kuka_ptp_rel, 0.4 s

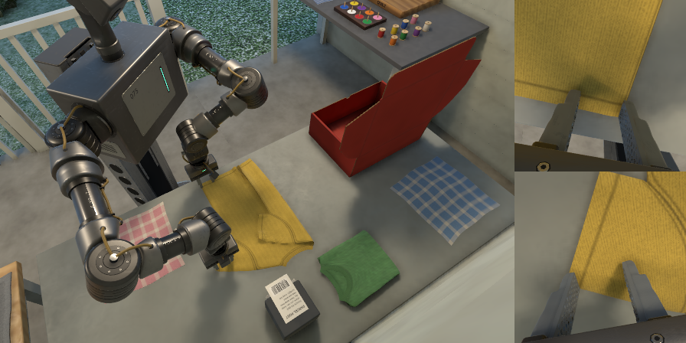R joints 89 44 -113 109 -67 -8 12, 464 -317 802, 0 0 -100, 64 77 0, 44. L joints 86 -18 -113 115 -71 -12 2, 272 -49 802, 0 0 -100, -64 -77 0, 40. Torso joints 715. Base. Camera 723 -568 1777, -23 53 -82, 94 34 -5

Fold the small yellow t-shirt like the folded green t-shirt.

R: PTP_REL {A1 -0.33, A2 -0.05, A3 -0.04, A4 -0.25, A5 0.22, A6 -0.20, A7 -0.21}
L: PTP_REL {A1 -0.38, A2 -0.09, A3 -0.32, A4 -0.43, A5 0.13, A6 -0.25, A7 -0.32}
